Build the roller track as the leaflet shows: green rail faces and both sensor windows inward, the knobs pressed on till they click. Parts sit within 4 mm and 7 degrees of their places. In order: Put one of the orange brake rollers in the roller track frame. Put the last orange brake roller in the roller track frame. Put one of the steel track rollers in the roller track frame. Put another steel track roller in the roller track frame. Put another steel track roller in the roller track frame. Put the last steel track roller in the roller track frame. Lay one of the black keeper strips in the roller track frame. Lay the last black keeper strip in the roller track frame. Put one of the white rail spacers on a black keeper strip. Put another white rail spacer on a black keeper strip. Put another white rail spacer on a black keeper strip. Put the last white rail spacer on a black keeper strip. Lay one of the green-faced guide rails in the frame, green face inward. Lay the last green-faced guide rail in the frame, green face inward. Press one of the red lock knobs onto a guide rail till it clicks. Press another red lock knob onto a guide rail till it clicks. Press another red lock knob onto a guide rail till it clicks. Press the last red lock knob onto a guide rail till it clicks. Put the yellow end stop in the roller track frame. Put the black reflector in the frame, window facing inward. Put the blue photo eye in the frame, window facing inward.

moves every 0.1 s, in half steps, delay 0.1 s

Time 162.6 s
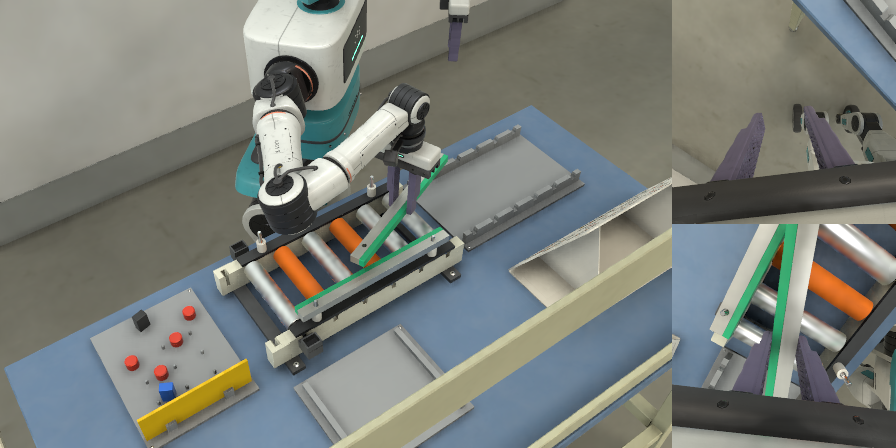C547 R531774519499600499416500554031e482716467 L569773652500600500489500401052e541712721

R582500566502490499500
R573498558501492498500
R557498544
R532498524
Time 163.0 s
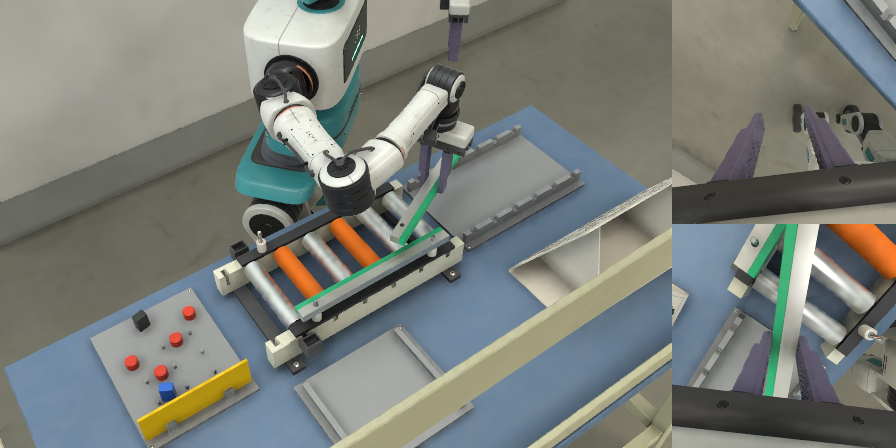C547 R545774531499600500413499549031e499714473 L569774652500600500489500401052e541712721

hold
R502498501
hold
B500500499
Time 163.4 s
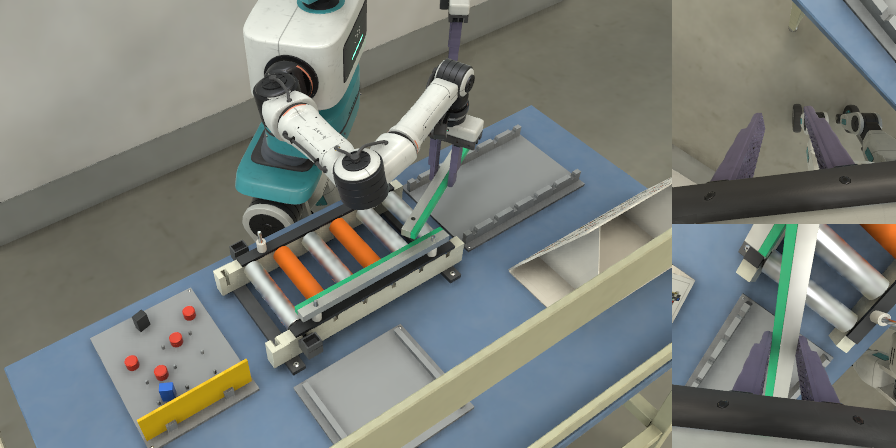C547 R549774534500600500413500549031e503714475 L569774652500600500489500401052e541712721

B497500492
B492500479
R498498499 B487500464
R495498497 L498498499 B482501451
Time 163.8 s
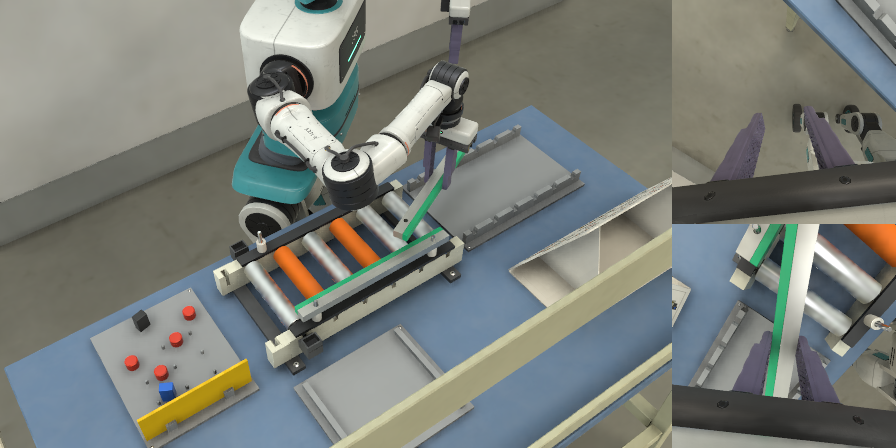C547 R542774530500600500416500554031e493714474 L569774647500600500483500402052e545712718

B478501441
L499500498 B475502434
B474502430
B475502430
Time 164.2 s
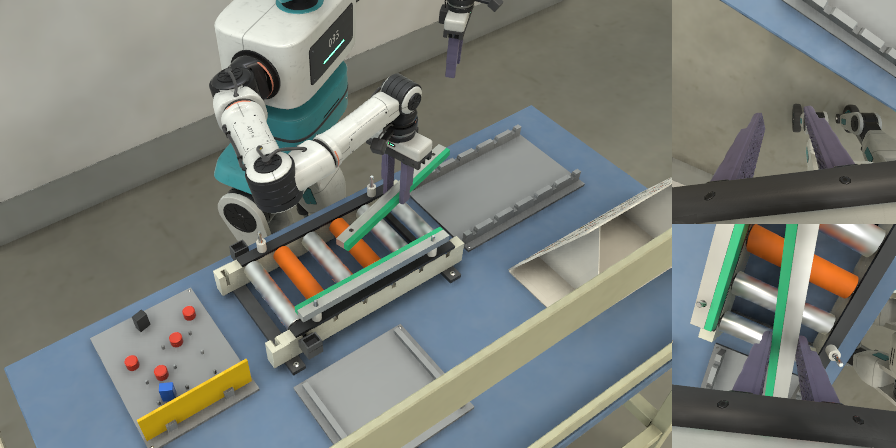C547 R516774521500600500428500569031e456714476 L566774630500600500464500407052e557712704

R500498500 B476501434
B479501441
B482501451
B487501463
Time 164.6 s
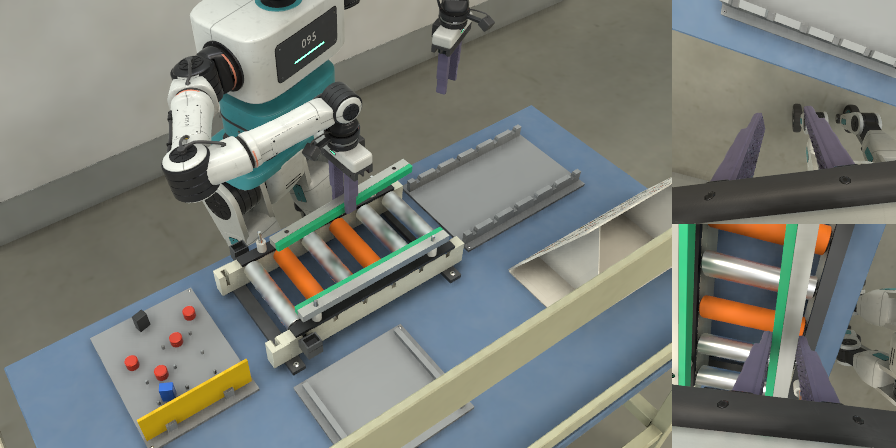C547 R493774517501600500441500580031e430714482 L560774616500600500449500414052e563712693

R502498501 L502500501 B492500478
L502500501 B497500492
R504500501 L501500502
hold
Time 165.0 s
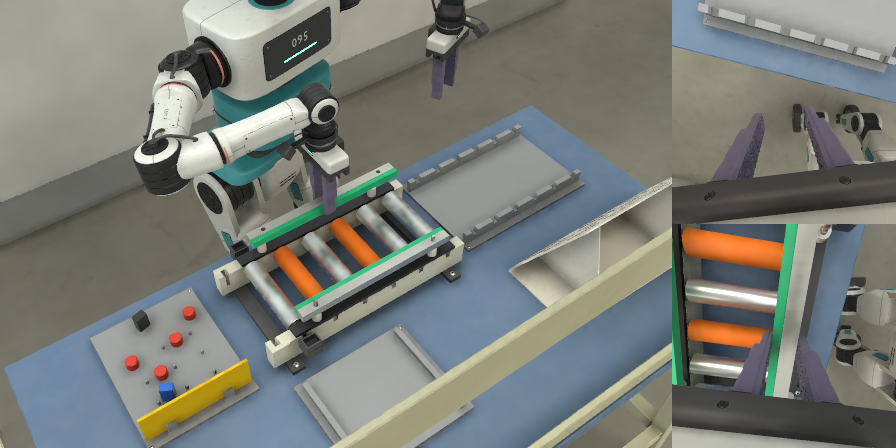C547 R486774517500600500445500584031e418714487 L558774613500600500444500417052e566712687

R500498500
L500500500
hold
hold
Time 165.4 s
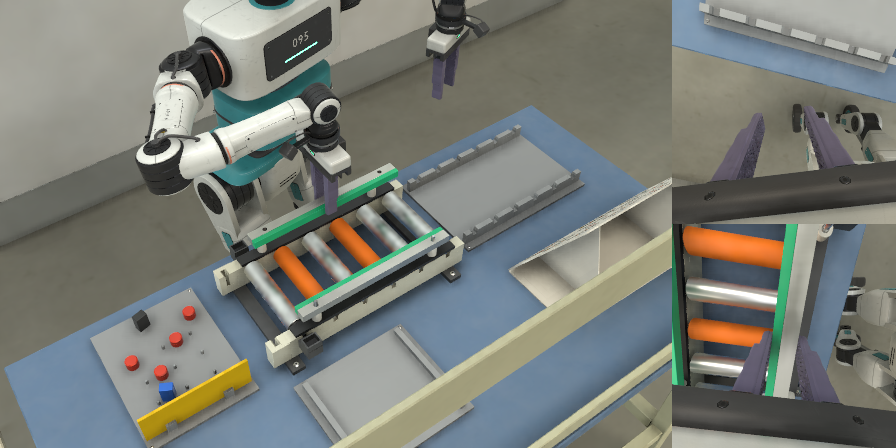C547 R486774517500600500445500584031e418714486 L558774613500600500444500417052e566712687

R499500502
R491504511
R485508521
R482510524
R484510523
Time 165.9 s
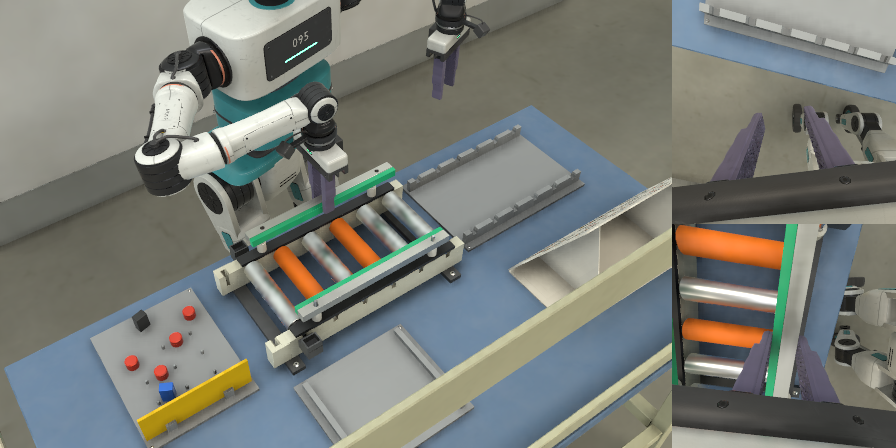C547 R484775520500600500445500584031e417715486 L558774613500600500444500417052e566712687

R491508513
R497508505
R500510500
R500514500
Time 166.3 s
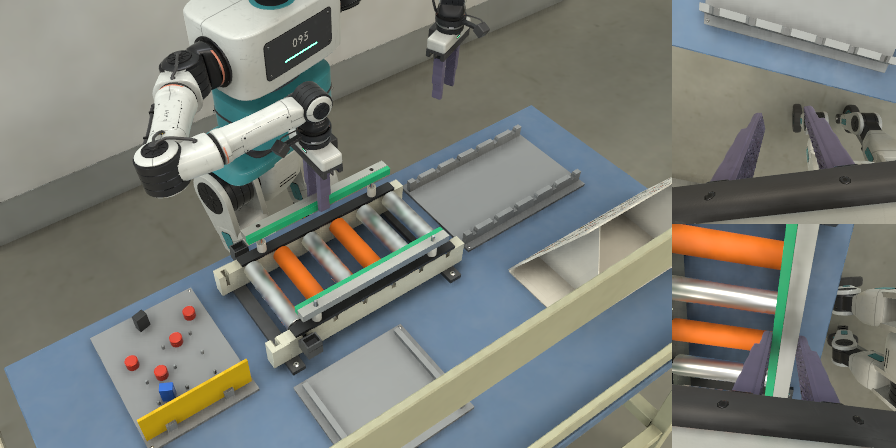C547 R482778523500600500445500584031e416716486 L558774613500600500444500417052e566712687

R500526500
R500538500500500500500
R500530500
R500516500
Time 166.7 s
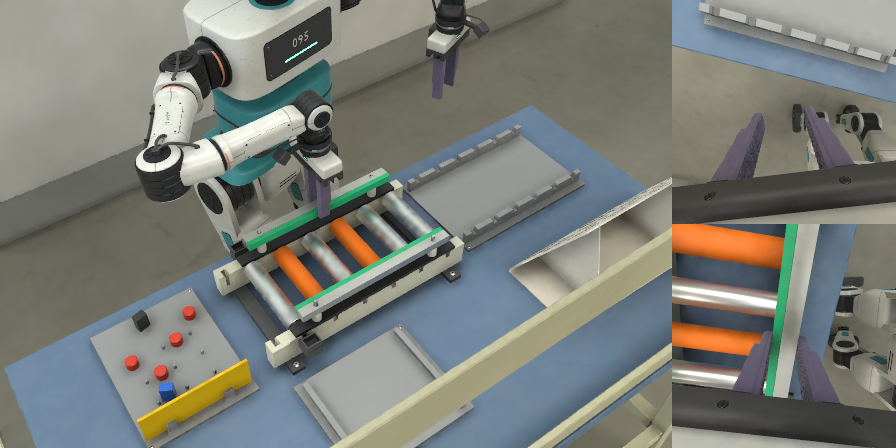C547 R482783523500600500445500584031e417718486 L558774613500600500444500417052e566712687

R500506500
hold
hold
R500502500500500500515
R500502500500500500511
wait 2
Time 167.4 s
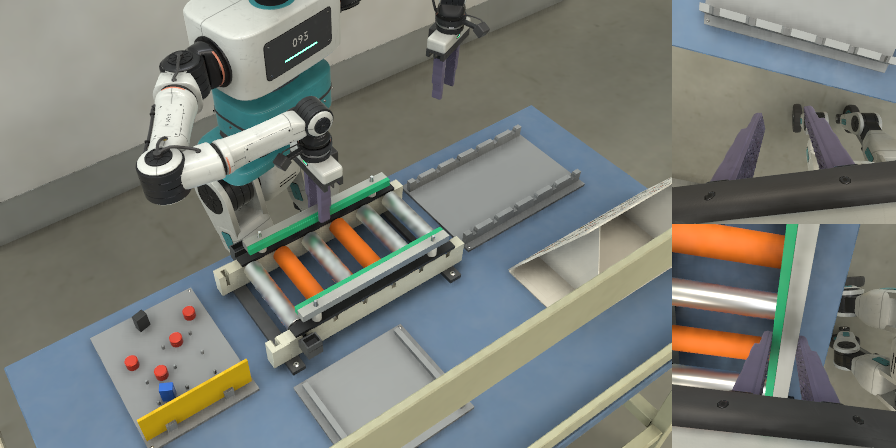C547 R482786523500600500445500584031e416720486 L558774613500600500444500417052e566712687

hold
hold
R500484500
R500456500
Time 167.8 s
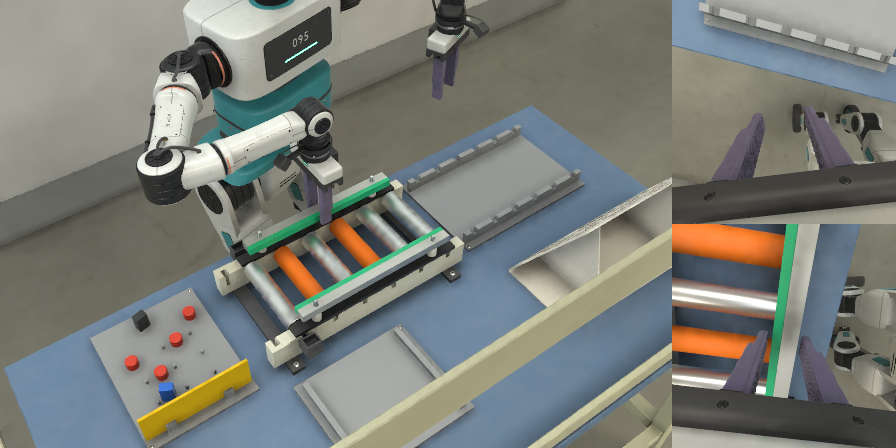C547 R482786523500600500445500584042e416719486 L558774613500600500444500417052e566712687

R487440491
R466446477
R445462460
R427480449e401496512
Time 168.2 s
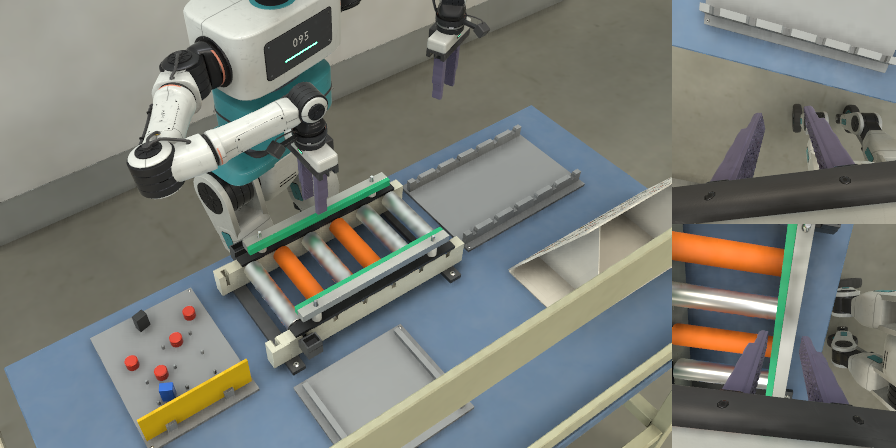C547 R477774519500600500445500584042e407716487 L558774613500600500444500417052e566712687

R417494443500500500496
R414502440
R412510440
R414514442
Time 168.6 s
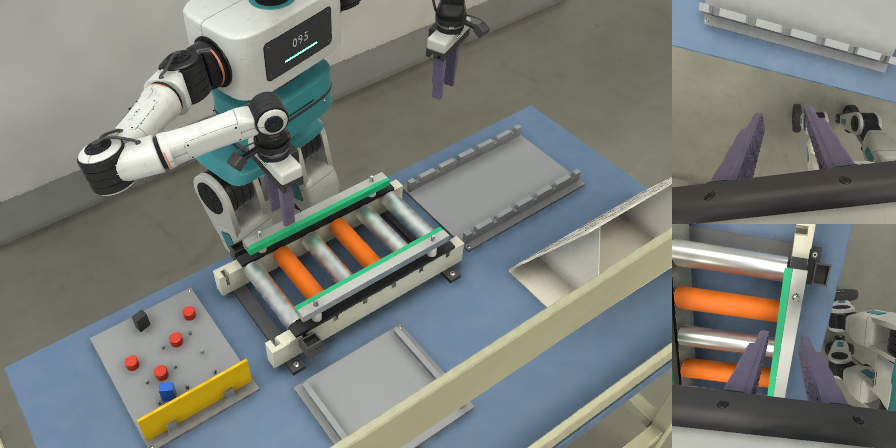C547 R459773506501600501445500584038e382719493 L558774613500600500444500417052e566712687

R416516441499500502500
R416518441
R416520441
R416524441
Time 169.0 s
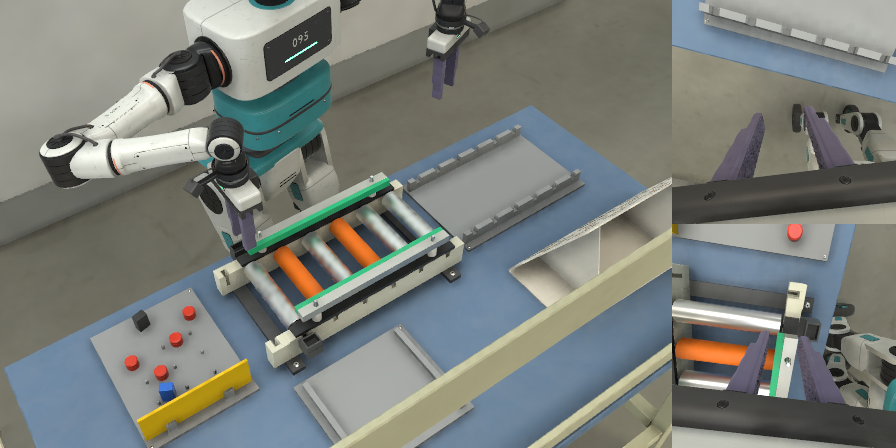C547 R440777493501600500445500584038e364723505 L558774613500600500444500417052e566712687

R417530443
R419536444
R427546449e468510539 Le500498500
R437560454
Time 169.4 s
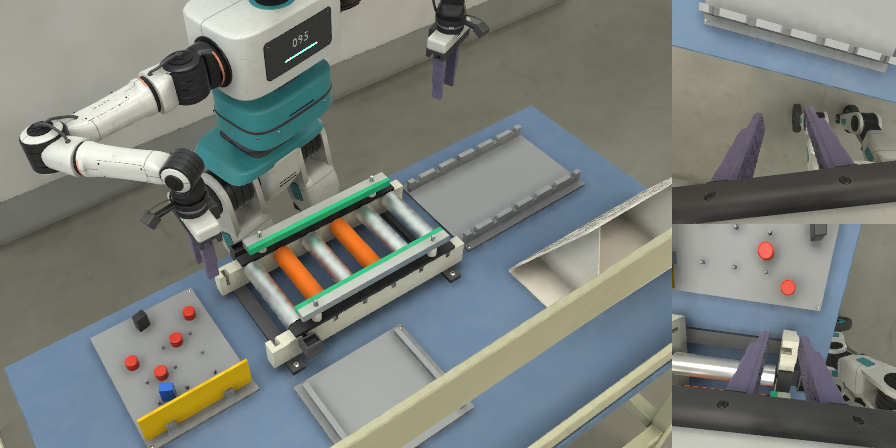C547 R422784481501600501445500584038e354725515 L558774613500600500444500417052e566712687

R455560467
R477552484
R492534494
hold
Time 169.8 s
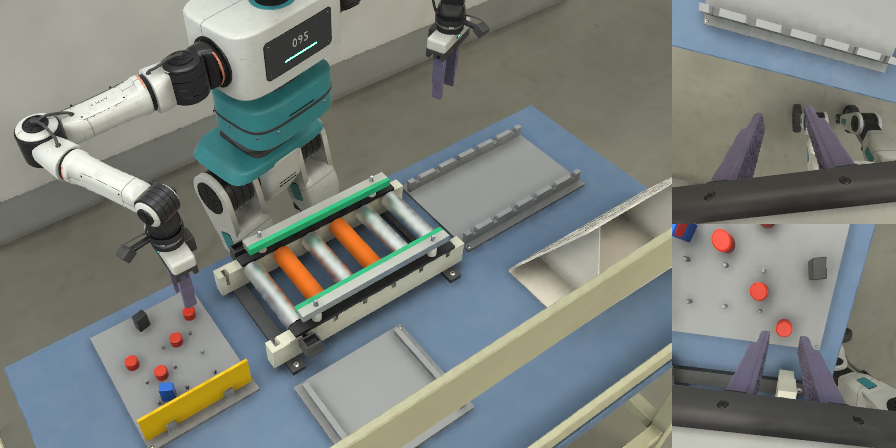C547 R414796475500600500445500584038e352725518 L558774613500600500444500417052e566712687

R500502500
hold
hold
R500518500
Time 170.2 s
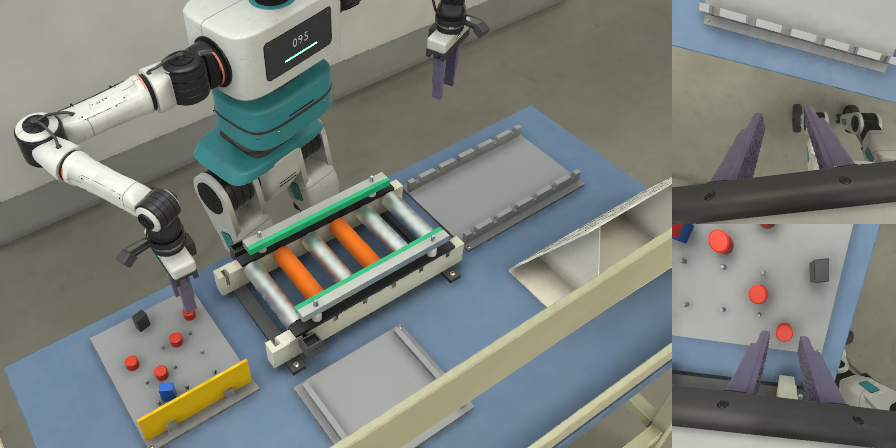C547 R414797475500600500445500584038e352725518 L558774613500600500444500417052e566712687

R501538502
R500542500
R500538500
R500528500
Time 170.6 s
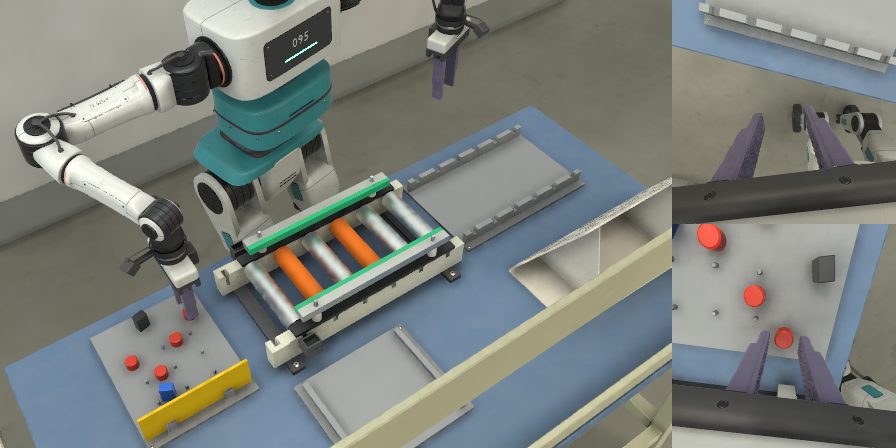C547 R414806475500600500445500584038e353724517 L558774613500600500444500417052e566712687

R500518500
R500508500
hold
hold
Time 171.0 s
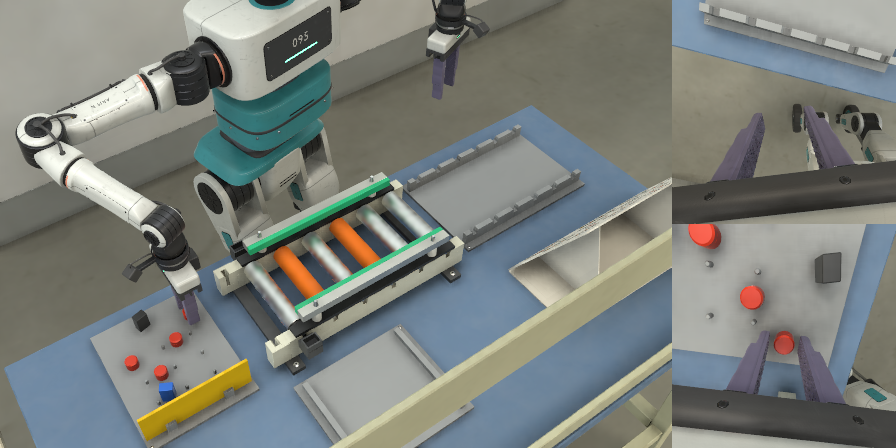C547 R414808475500600500445500584038e353724517 L558774613500600500444500417052e566712687

R500500500500500500478
hold
hold
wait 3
R500496500
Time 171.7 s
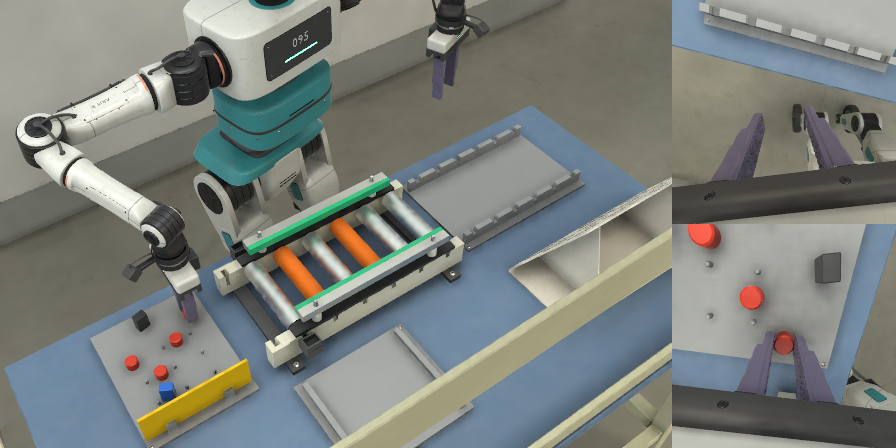C547 R414808475500600500445500584025e353724517 L558774613500600500444500417052e566712687

R500480500
R500460500
R500442500e496506507
R500434500e497508505
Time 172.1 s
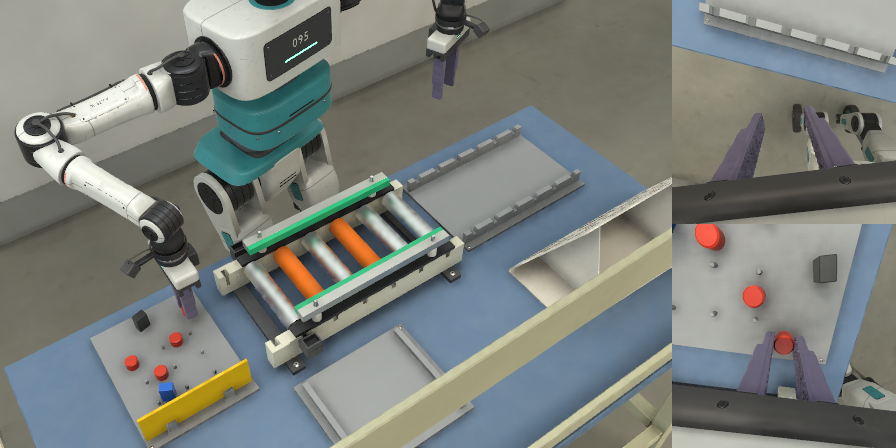C547 R414802475500600500445500584025e352724518 L558774613500600500444500417052e566712687

R500442500e502506499
R500460500
R500480500
hold
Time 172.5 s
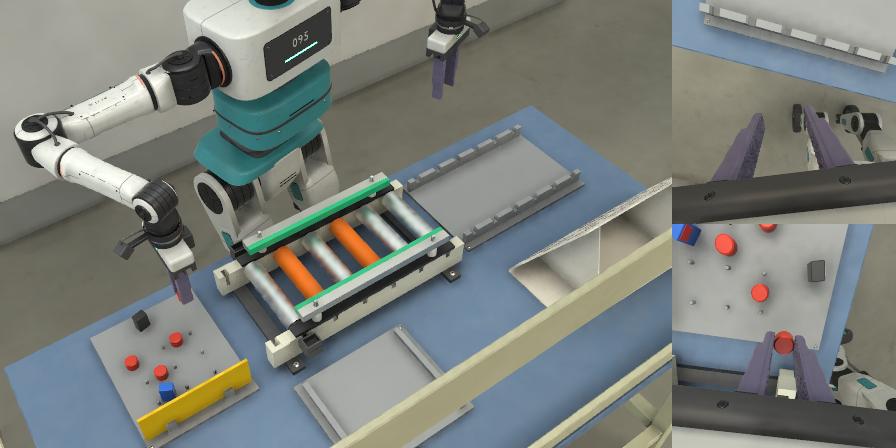C547 R414791475500600500445500584025e352725518 L558774613500600500444500417052e566712687

hold
hold
R507476504
R518450511
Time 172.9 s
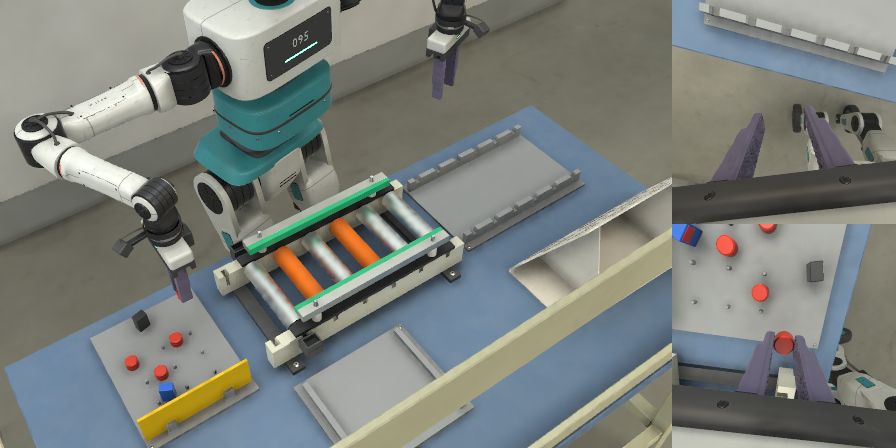C547 R414789475500600500445500584025e352725518 L558774613500600500444500417052e566712687

R539440526
R558442541
R573454551
R581466557
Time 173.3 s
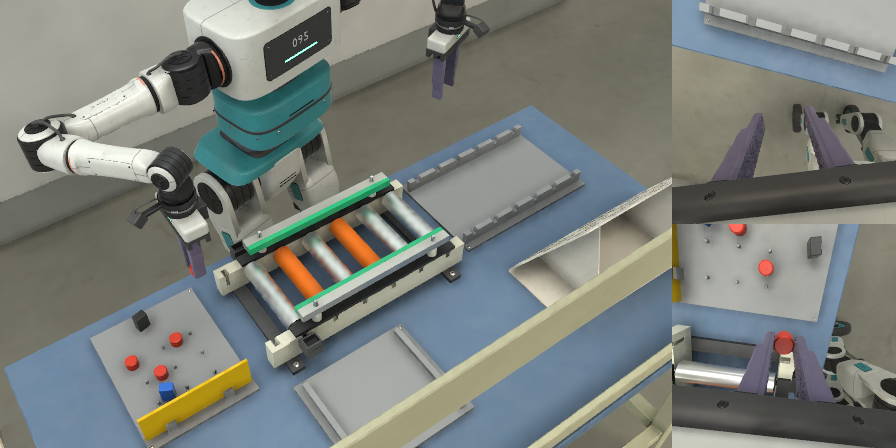C547 R426776483500600499445501584025e358724511 L558774613500600500444500417052e566712687

R584476559
R586484560
R586490560
R586494560e579482450
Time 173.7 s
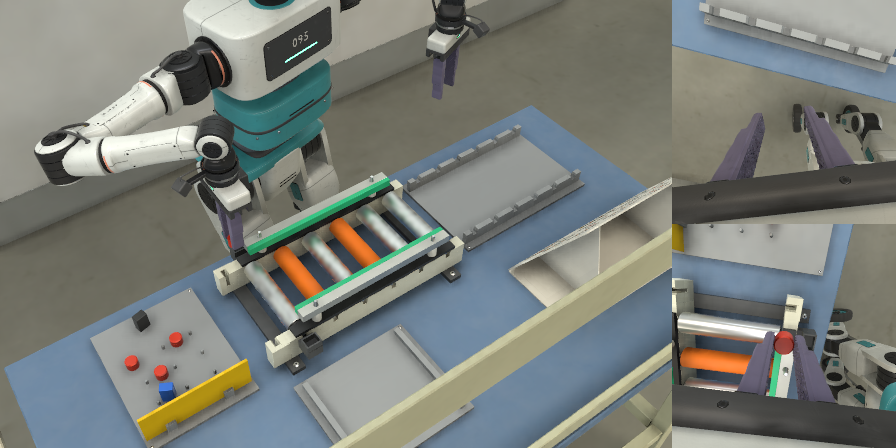C547 R445772497499600499445500584025e372721499 L558774613500600500444500417052e566712687

R588494560e586478452
R588496560e596476457
R586498560e602482464
R586498560e606486471
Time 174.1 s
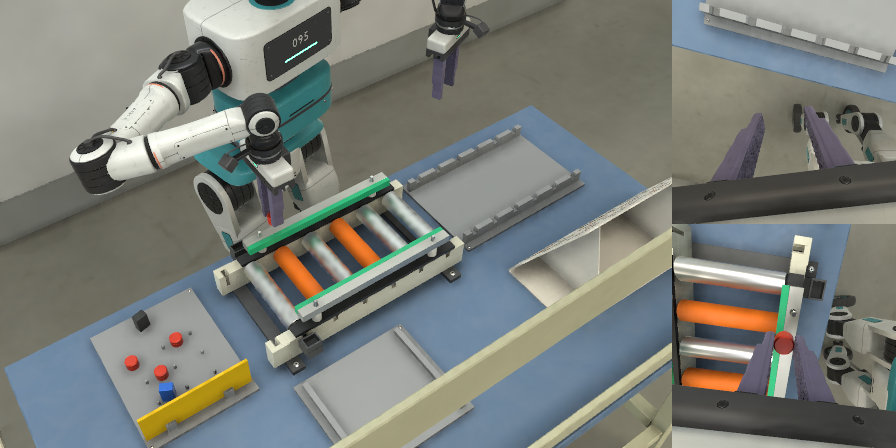C547 R464771510499600499445500584025e393716489 L558774613500600500444500417052e566712687

R586498560e611486480
R586498560e612480490
R588498560
R588498560
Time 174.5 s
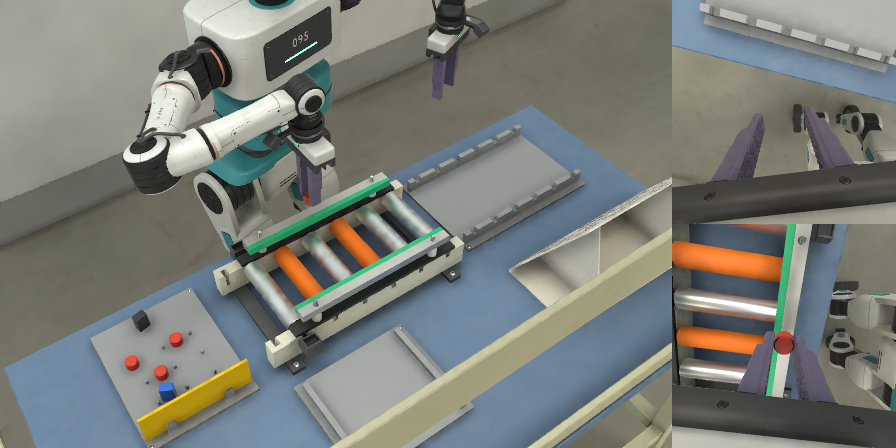C547 R483771524499600500445500584025e419712487 L558774613500600500444500417052e566712687

R586500560
R586502560
R586504560
R581506556
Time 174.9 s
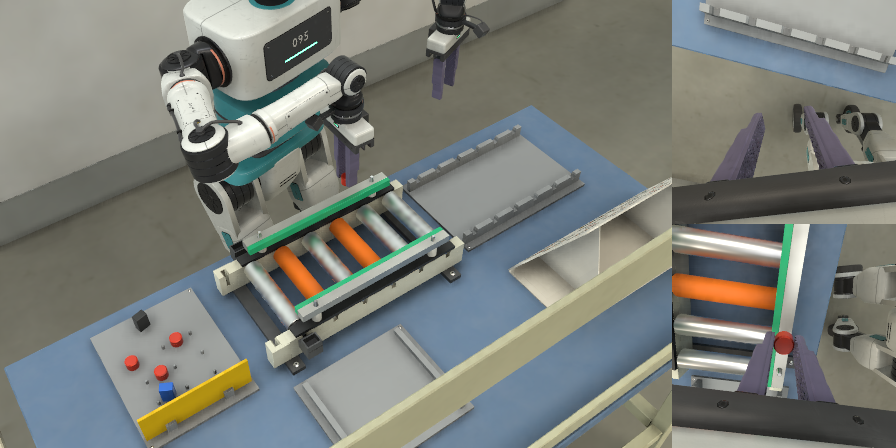C547 R500771536499600500445500584025e438711490 L558774613500600500444500417052e566712687

R560514541
R536520525
R517514510
R504506501
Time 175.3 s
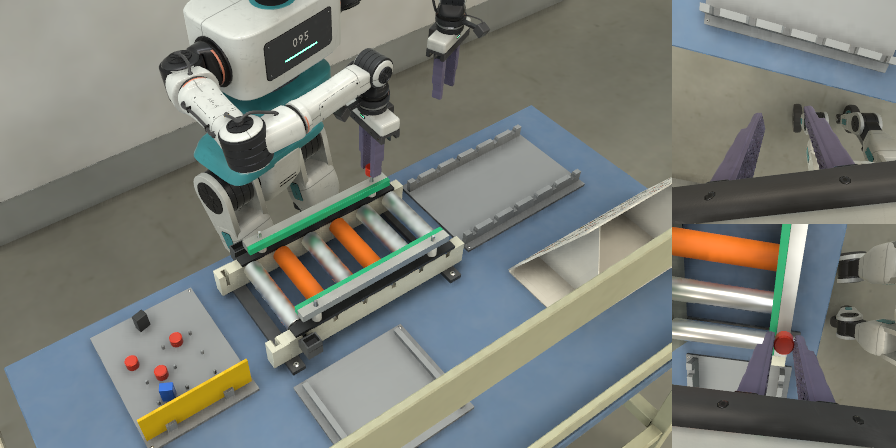C547 R511774544500600500445500584025e453712497 L558774613500600500444500417052e566712687

hold
hold
R498504501
R498510501
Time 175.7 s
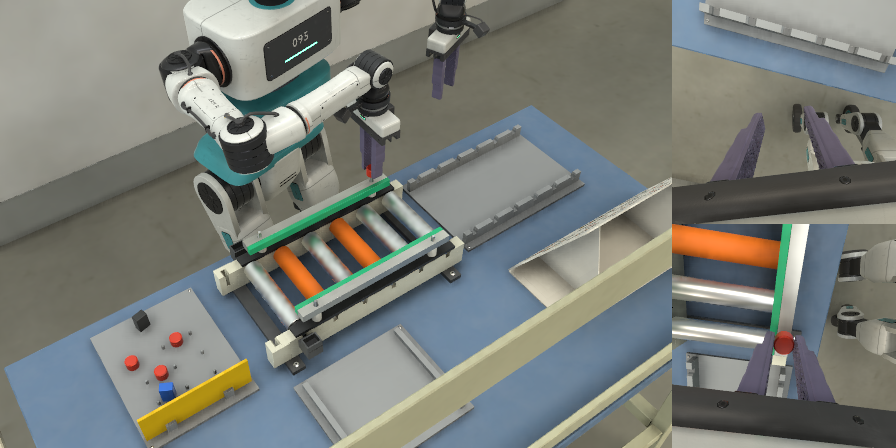C547 R512775544500600500445500584025e453712497 L558774613500600500444500417052e566712687

R498514499
R499514498
R500514500
R500516500
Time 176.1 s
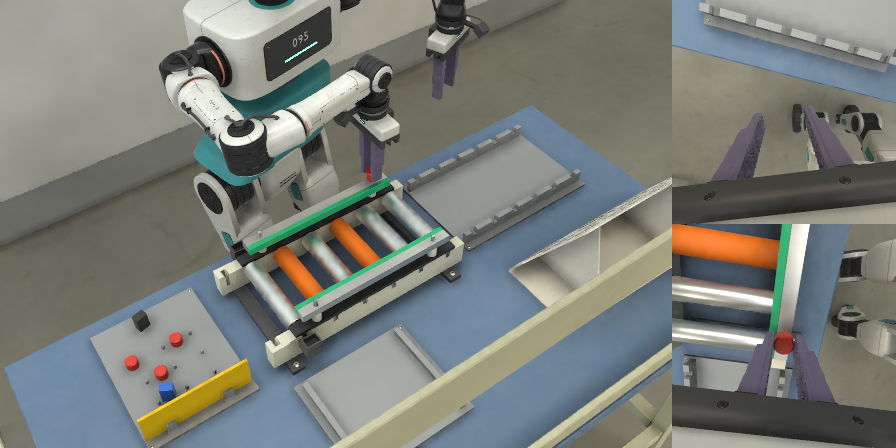C547 R511778544500600500445500584025e453714496 L558774613500600500444500417052e566712687

R500514500
R500512500
R500512500e498498499
R500514500
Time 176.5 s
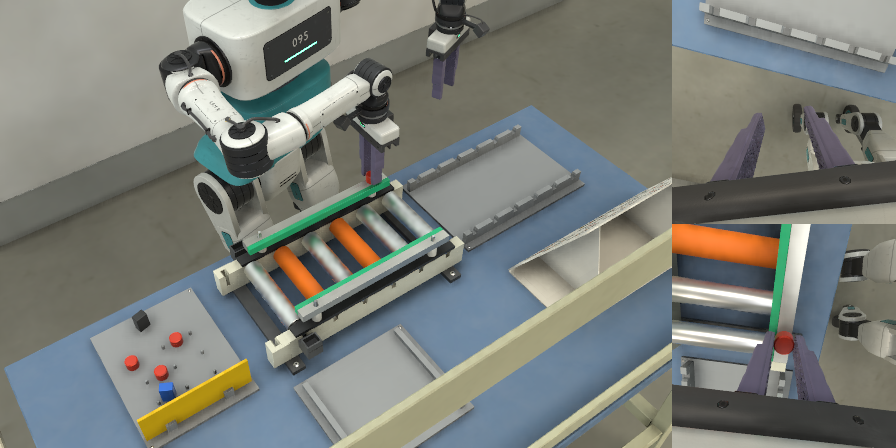C547 R511780544500600500445500584025e453715496 L558774613500600500444500417052e566712687

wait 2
R500508500
R500502500
R500498500
R500496500
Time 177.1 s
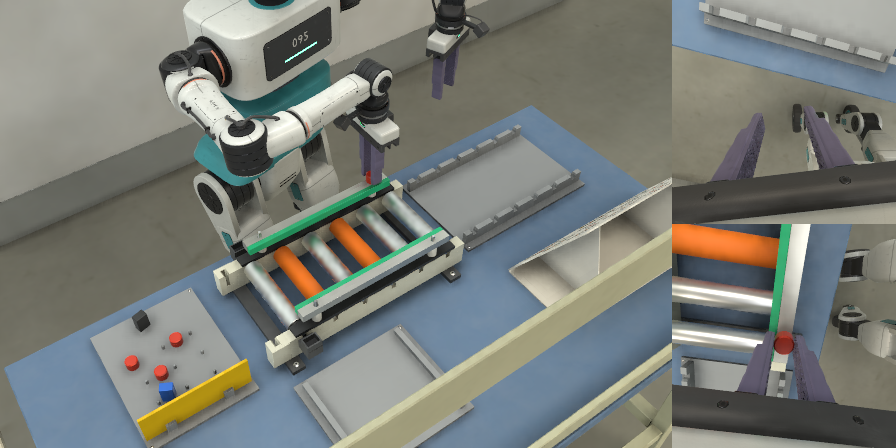C547 R511780544500600500445500584025e453714496 L558774613500600500444500417052e566712687

hold
hold
R500496500501500502514
R500496500501500502513
R500496500500500500500
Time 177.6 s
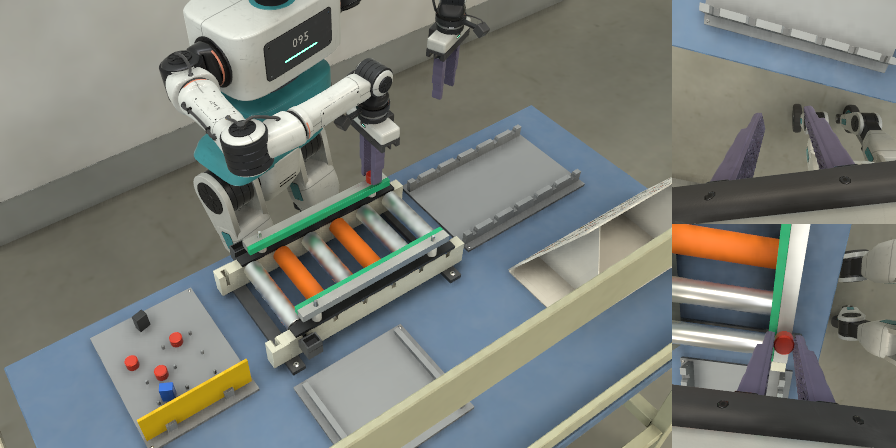C547 R511780544499600500446500584025e453714497 L558774613500600500444500417052e566712687

hold
hold
hold
R498488499
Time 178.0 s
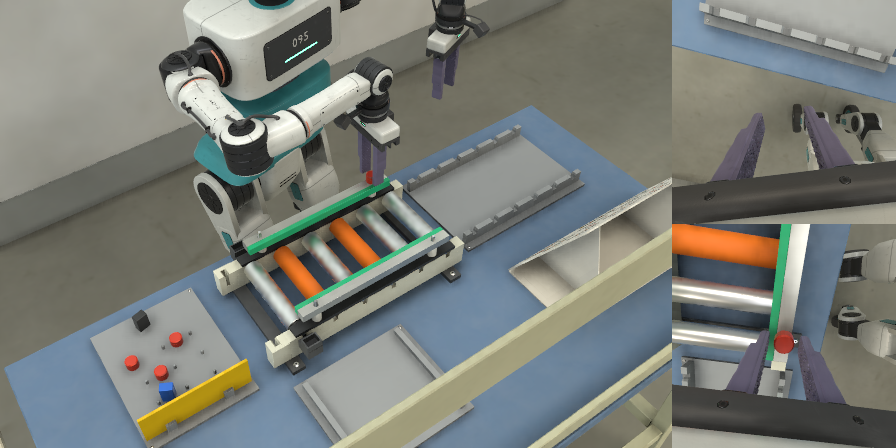C547 R511779544500600500446500584038e453713497 L558774613500600500444500417052e566712687

R498464499
R483454486
R456464465
R434480446
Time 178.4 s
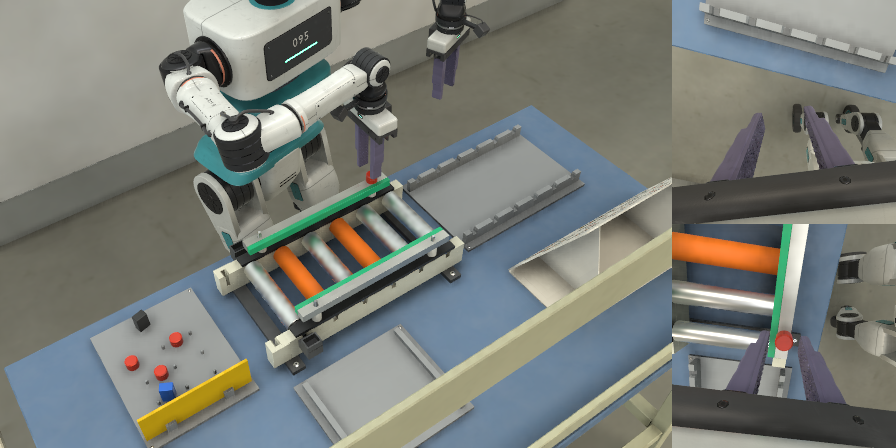C547 R507771540500600500445500584038e447710494 L559774613500600500444500417052e566712687

R423494437
R421502436
R420506434
R420508432
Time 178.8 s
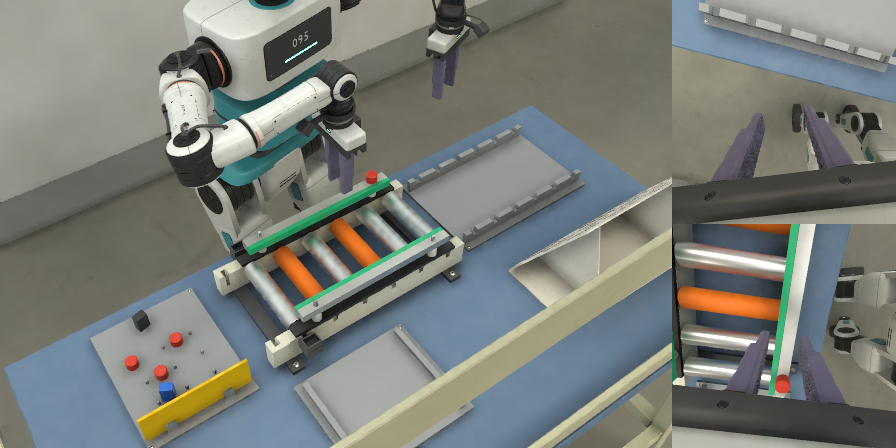C547 R490771526501600500446500584038e425713487 L558774613500600500444500417052e566712687

R418510432
R418510434e392514502
R420508434e397510511
R420508434e399512519
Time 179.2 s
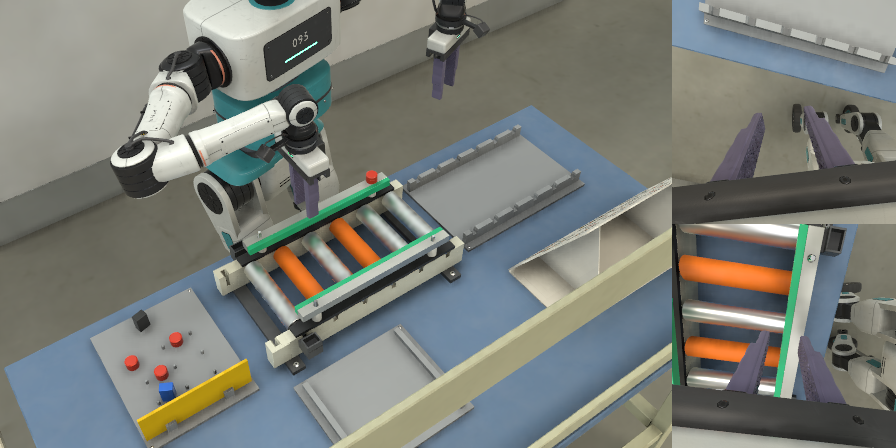C547 R472773511501600500446500584038e401716488 L558774613500600500444500417052e566712687

R418510434
R418508432
R420508432
R420508432
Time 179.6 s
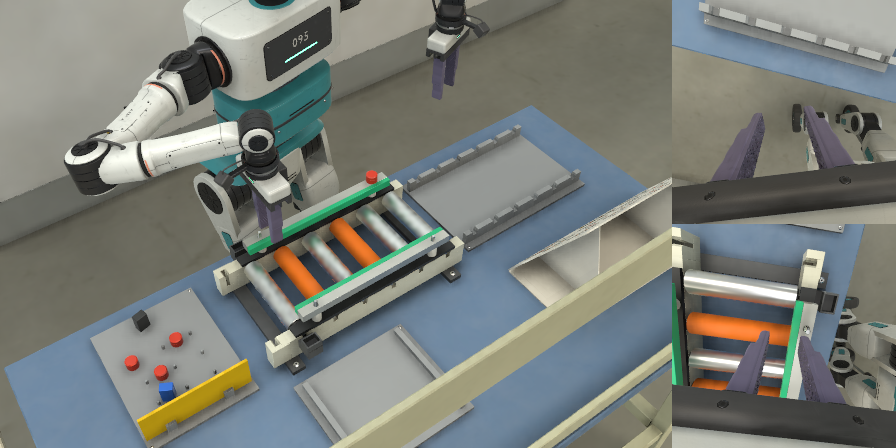C547 R456774497500600500445500584038e384719492 L558774613500600500444500417052e566712687

R418508434
R420510434
R420512434
R420516434
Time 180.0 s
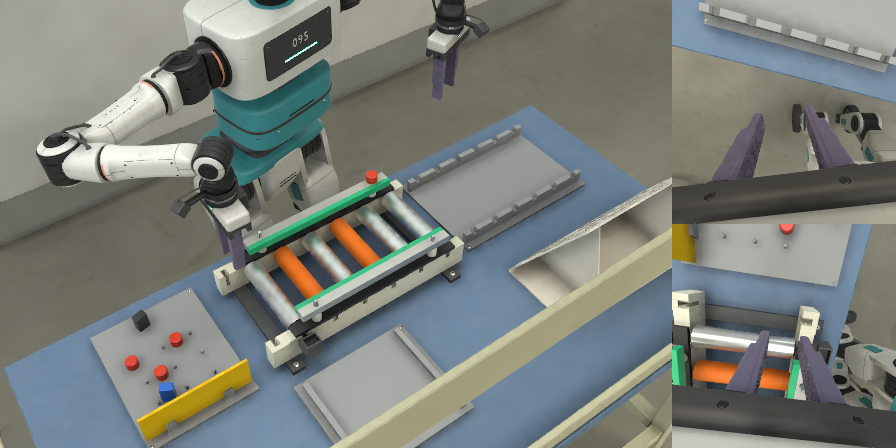C547 R436777481500600501445500584038e365723504 L558774613500600500444500417052e566712687

R420522434
R423528435
R426536438
R431546443e482506516
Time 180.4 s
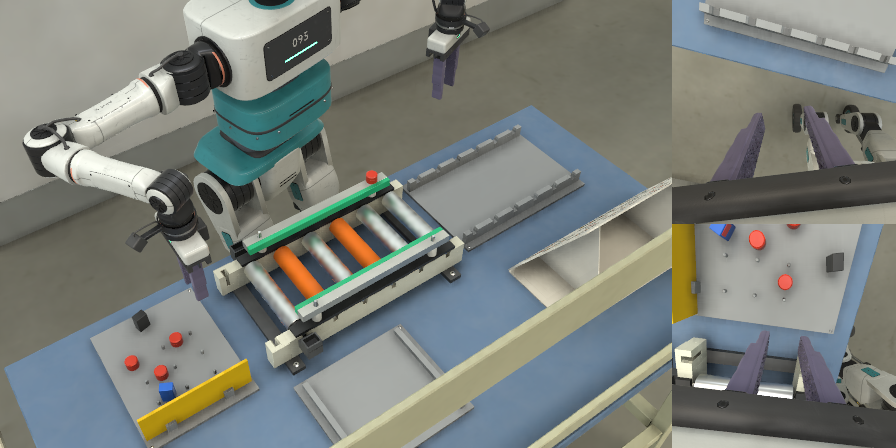C547 R421782468500600501445500584038e360723509 L558774613500600500444500417052e566712687

R442560450e488506510
R459560466e493502504
R478550483e496500501
R492532494e500500500
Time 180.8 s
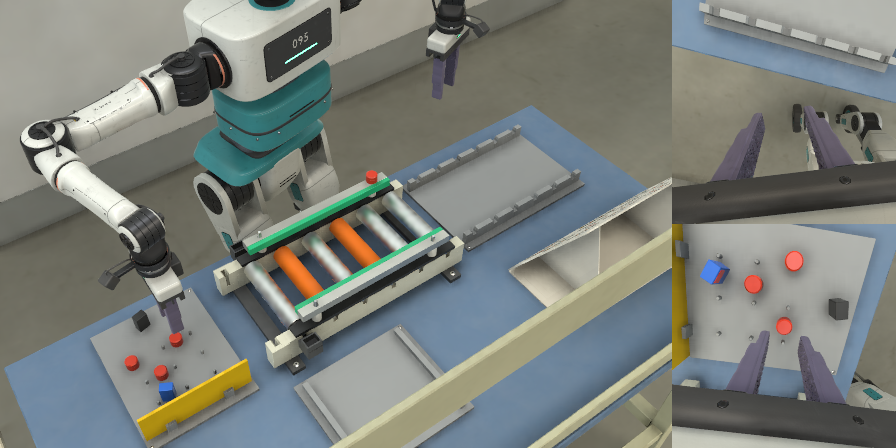C547 R409795459500600501445499584038e357724512 L558774613500600500444500417052e566712687

R499514498e500500500
Re499500498
hold
hold
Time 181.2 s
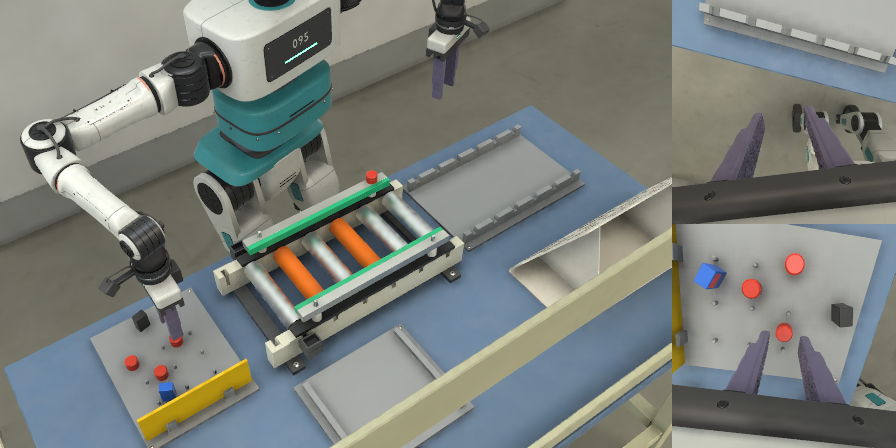C547 R409797458500600500446500584038e357724512 L558774613500600500444500417052e566712687

hold
R500518500
R501538502
R500544500
R500538500
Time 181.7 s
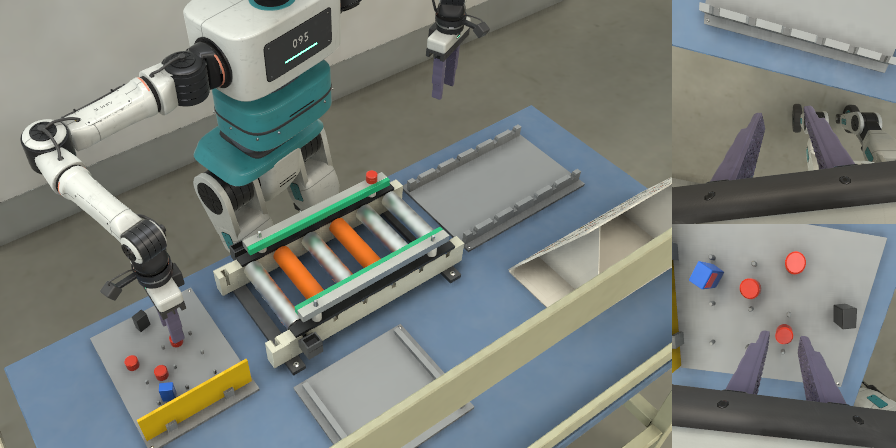C547 R409803459500600500445500584038e357724511 L558774613500600500444500417052e566712687

R498528501
R500518500
hold
R500502500
